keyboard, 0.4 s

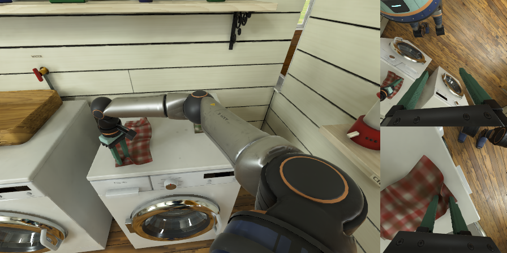R -256 496 414, 0 100 1, -48 0 -88, 26. L -357 179 -6, 0 100 0, -63 0 -78, 80. Camera 1361, 0 63 77, 100 0 0

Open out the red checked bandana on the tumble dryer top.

R> d4 w9 x18
